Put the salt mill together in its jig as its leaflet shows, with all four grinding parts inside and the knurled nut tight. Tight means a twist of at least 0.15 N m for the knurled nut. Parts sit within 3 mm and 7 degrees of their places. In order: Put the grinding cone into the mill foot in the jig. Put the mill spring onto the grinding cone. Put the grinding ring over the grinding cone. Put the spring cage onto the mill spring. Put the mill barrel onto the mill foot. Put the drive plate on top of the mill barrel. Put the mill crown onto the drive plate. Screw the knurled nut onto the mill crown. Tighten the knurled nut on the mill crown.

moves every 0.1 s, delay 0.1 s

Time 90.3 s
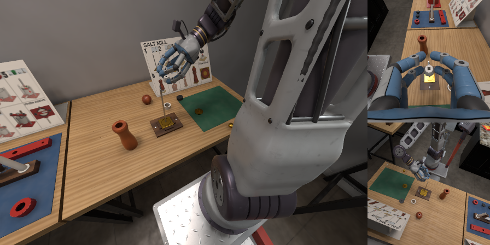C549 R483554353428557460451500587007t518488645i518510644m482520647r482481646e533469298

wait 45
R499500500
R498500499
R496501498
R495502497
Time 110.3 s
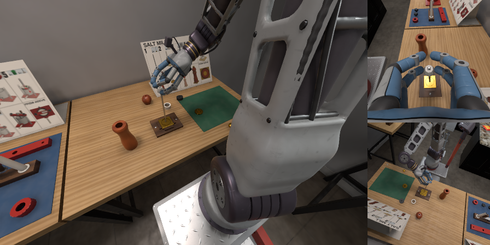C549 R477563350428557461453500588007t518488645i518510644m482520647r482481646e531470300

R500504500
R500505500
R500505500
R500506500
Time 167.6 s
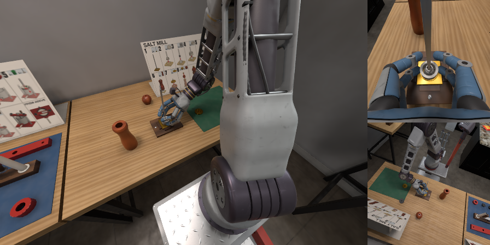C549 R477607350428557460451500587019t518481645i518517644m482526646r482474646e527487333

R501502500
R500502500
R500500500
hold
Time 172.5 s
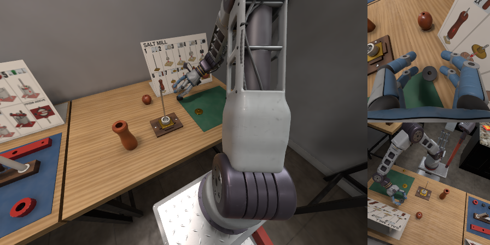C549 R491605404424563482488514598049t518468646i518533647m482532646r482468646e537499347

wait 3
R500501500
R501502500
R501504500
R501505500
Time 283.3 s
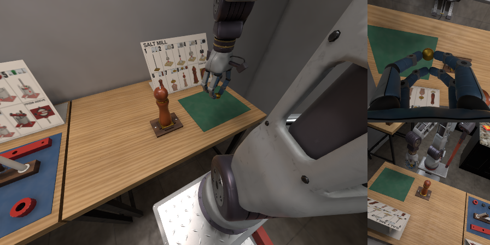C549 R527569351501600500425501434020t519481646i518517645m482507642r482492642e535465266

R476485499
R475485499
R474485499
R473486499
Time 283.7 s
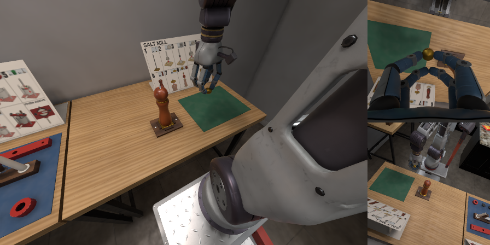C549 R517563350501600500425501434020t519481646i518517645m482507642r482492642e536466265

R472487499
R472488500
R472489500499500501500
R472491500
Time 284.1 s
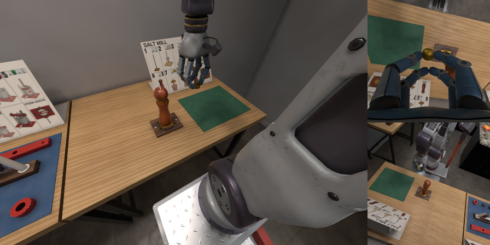C549 R506558350501600500424500434020t519481646i518517645m482507642r482492642e536466266

R471493499
R471494499
R472496500
R473498500
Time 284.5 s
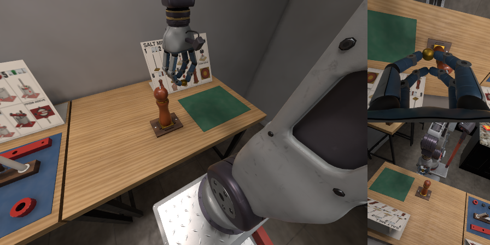C549 R496555350500600499425500434020t519481646i518517645m482507642r482492642e535465268

R473500501
R473502501t500509497i500489497
R476504502
R480503502
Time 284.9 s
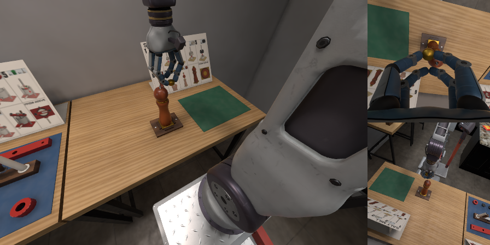C549 R484556350500600499424500434020t519482646i518518646m482507642r482492642e532466274

R485504502
R489503501
R494502500
hold
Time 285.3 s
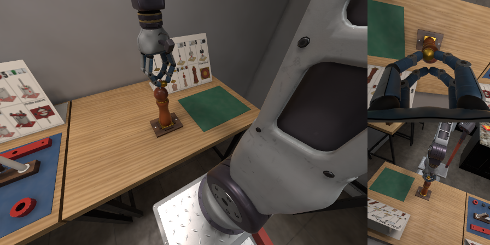C549 R479557350500600499424500434020t519482646i518518646m482507642r482492642e530466276

hold
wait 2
R499500501
R498500502
R497500503
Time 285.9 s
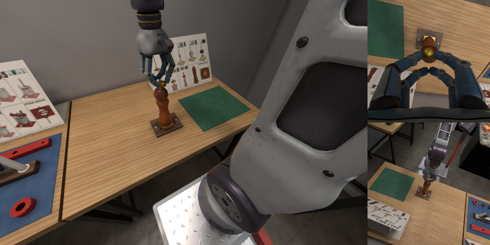C549 R479557351500600499425499434020t519482646i518518646m482507642r482492642e530466277

R497500504
R495501505
R494501506
R494501506
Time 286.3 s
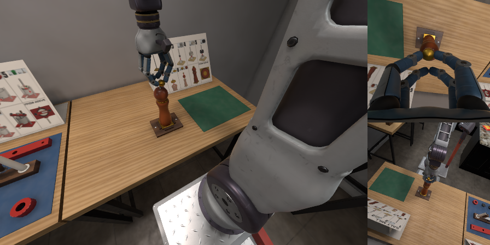C549 R477557352500600499425499434020t519482646i518518646m482507642r482492642e529466278

R496501505
R497501504
R498500503
hold
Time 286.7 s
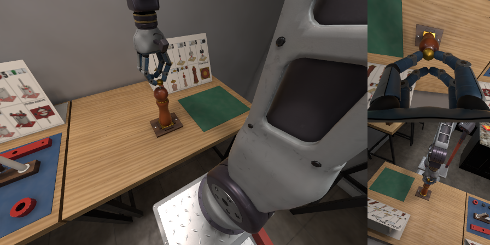C549 R475558354500600499425499434020t519482646i518518646m482507642r482492642e527466281

R499500500
Ri500487495
hold
hold
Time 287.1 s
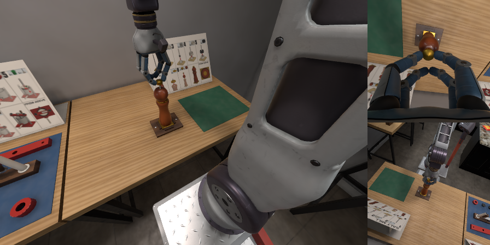C549 R475558354500600499425499434019t519482646i518517646m482507642r482492642e527466281

R501500500
hold
R501501500
hold
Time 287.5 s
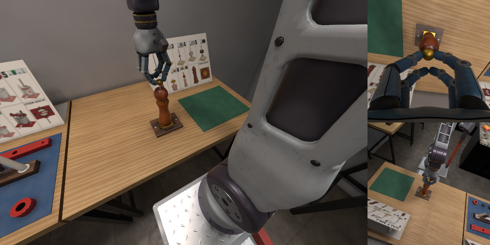C549 R475558354500600499425499434019t519482646i518517646m482507642r482492642e527466281

R500502500
hold
R500501500
R500501500
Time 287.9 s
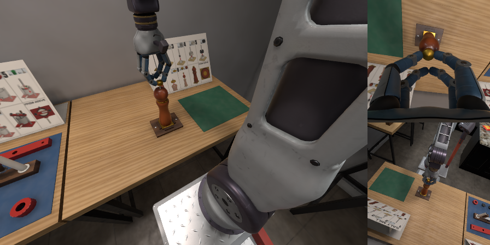C549 R475558354500600499425499434019t519482646i518517646m482507642r482492642e527466281

R500502500
hold
R500501500
R500501500
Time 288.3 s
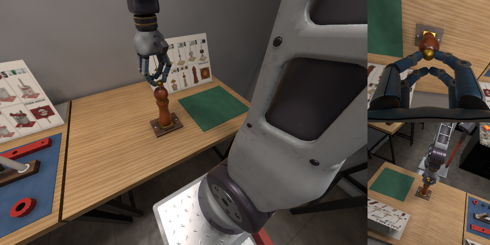C549 R475559354500600499425499434019t519482646i518517646m482507642r482492642e526466281

R500502500
R500502500
R501502500
R500499500
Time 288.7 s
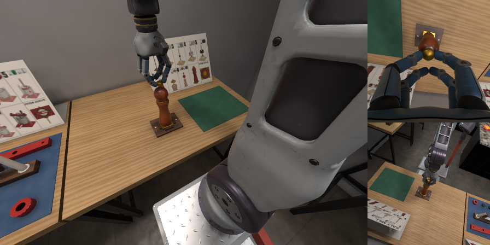C549 R475560354500600499424499434019t519482646i518517646m482507642r482492642e526466282

hold
hold
hold
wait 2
R501501500500501500500
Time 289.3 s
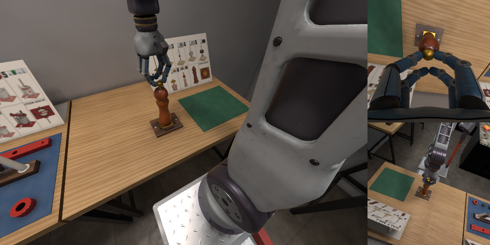C549 R475559354500600499425499434019t519482646i518517646m482507642r482492642e526466281

R501501501500504500500
R501501501500508500500
R502501502500512500500
R503501501500515500500
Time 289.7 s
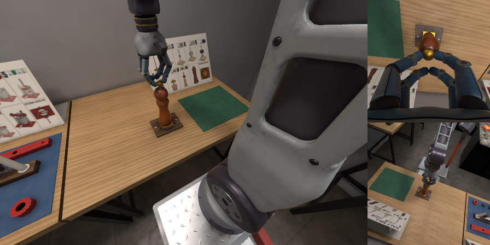C549 R475559354500600499420499440019t519482646i518517646m482507642r482492642e526466282

R503501502500518499500
R502500501501520499500
R503500502501521500500
R503501501500521500500
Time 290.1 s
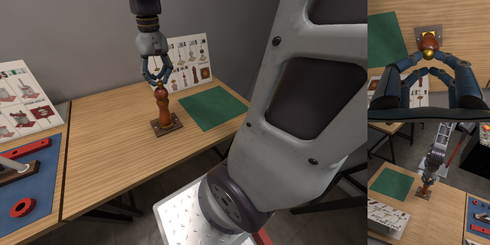C549 R477560355500600500406500466019t519482646i518517646m482507642r482492642e527466281

R504501501500521500500
R503501501500521500500
R504501500500521500500
R503501501500521500500
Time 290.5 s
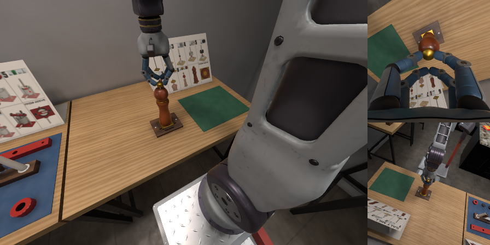C549 R478560356500600499400500495019t519482646i518517646m482507642r482492642e527466281

R504501500500520500500
R504501500500520500500
R504501499500521500500
R503501499500521500500
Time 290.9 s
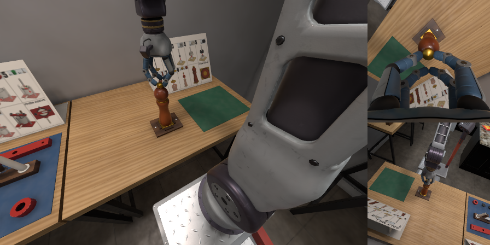C549 R480561355500600499403500524019t519482646i518517646m482507642r482492642e528466281

R503501499500521500500
R503501499500521499500
R503501499500521499500
R502501498500520500500
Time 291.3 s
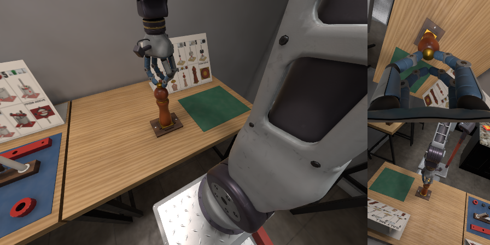C549 R481561355500600499412501548019t519482646i518517646m482507642r482492642e528466280

R503501498500520500500
R503501498500521500500
R503501498500521500500
R502501498500521500500
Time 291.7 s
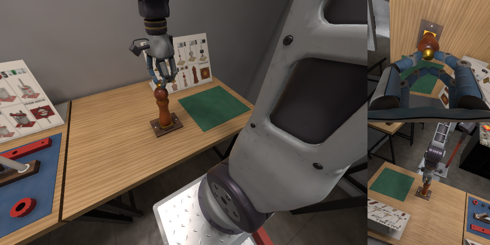C549 R482561354500600499430500571019t519482646i518517646m482507642r482492642e529466279

R502501498500521500500
R502501498500521499500
R502501497500521499500
R502501497500521500500
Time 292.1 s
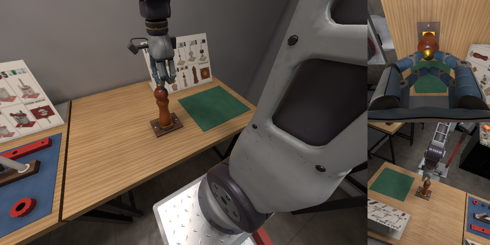C549 R482561353500600499454501589019t519481646i518517646m482507642r482492642e529466278

R502500497500521500500
R501501497500521500500
R500501497500520500500
R500500497500520500500
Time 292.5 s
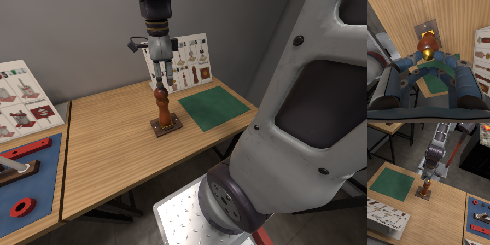C549 R483561352500600499481501598019t519481646i518517646m482507642r482492642e530466277

R501500497500521499500
R500501497500521499500
R500501497500521500500
R499501497500521500500
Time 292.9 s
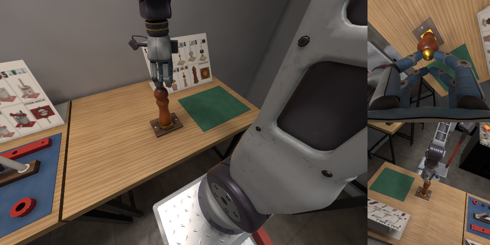C549 R483561350500600499514501599019t519481646i518517646m482507642r482492642e531466276

R500501497500521500500i500489496
R499501497500521499500
R499501497501521500500
R498501497501521500500
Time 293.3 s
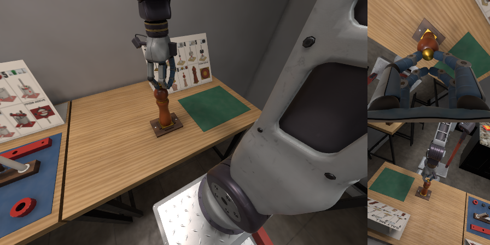C549 R483561349500600499539501592019t519481646i518517646m482507642r482492642e531466275

R499500498500521500500
R498500498500521499500
R498501498500521500500
R498501498500519500500
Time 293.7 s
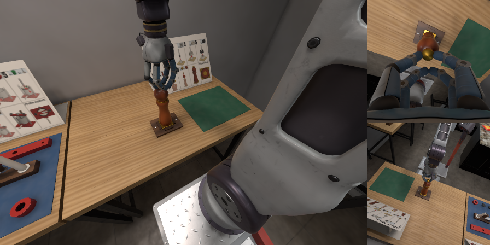C549 R482561348500600500566500575019t519481646i518517646m482507642r482492642e531466274

R498500499500517500500
R498501499500514500500
R499501499500511500500
R499501499500507500500
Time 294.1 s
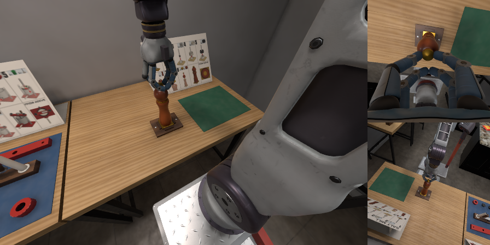C549 R481561347500600500579501561019t519481646i518517646m482507642r482492642e531466274

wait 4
Rt500507498i500491497m500501501r500499501
hold
hold
Rm500501500r500499500
Ri500492498
Rt500507498
hold
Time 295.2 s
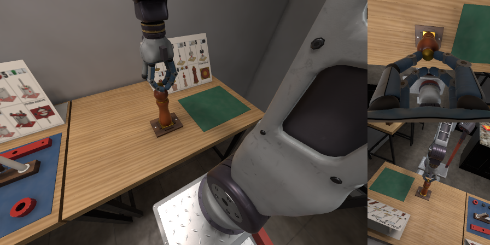C549 R481561347500600500582500558020t518481646i518517646m482509643r482491643e532466274

Ri500492497
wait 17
R500500501500504499500
R500500501500510499500
R500501501500514500500
R501501500500516500500
R501501500500517500500
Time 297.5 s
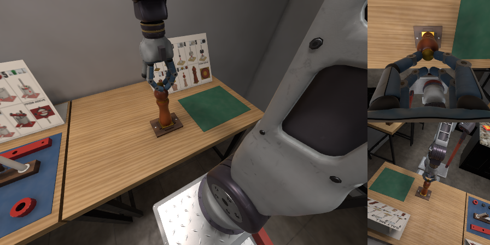C549 R481561347500600500588500548020t518481646i518517646m482509643r482491643e531466274

R500501500500517500500
R500501500500517500500
R500501500500517500500
R500501500499517499500
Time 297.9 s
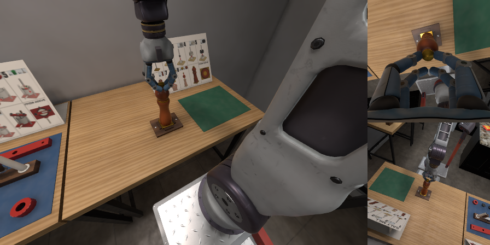C549 R481561347500600500597500524020t518481646i518517646m482509643r482491643e532466274

R500501500499517499500
R500501500500517500500
R501501500500517500500
R501501500500517500500
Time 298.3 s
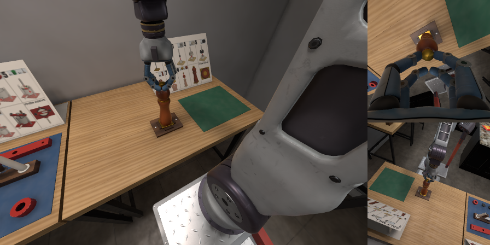C549 R481561347500600500600500503020t518481646i518517646m482509643r482491643e531466274

R500501500500517499500
R500501500500516499500
R500501500499516500500
R501501500499517500500
